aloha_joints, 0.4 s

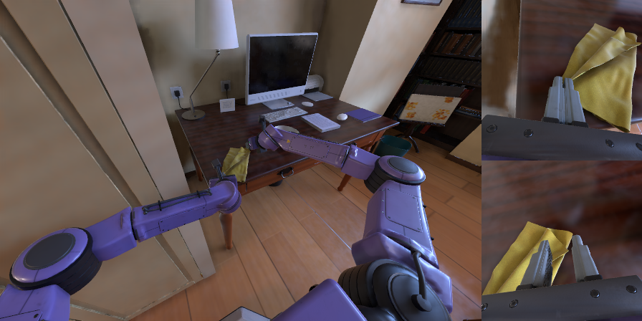R joints 98 68 81 100 41 59 35, 665 -367 68, 77 -6 -64, -9 -100 0, 30. L joints 89 -4 79 83 3 82 67, 579 -177 21, 85 -23 -48, -26 -97 0, 2. Torso joints 539. Camera 125 -38 504, 68 -34 -65, -45 -89 0
[1.551, -0.069, 1.383, 1.451, 0.057, 1.435, 1.178, 0.02, 1.715, 1.184, 1.418, 1.739, 0.712, 1.028, 0.606, 0.32, 0.539]

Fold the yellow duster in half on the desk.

[1.550, -0.071, 1.383, 1.448, 0.060, 1.435, 1.176, 0.00, 1.739, 1.210, 1.416, 1.792, 0.686, 1.078, 0.622, 0.32, 0.538]
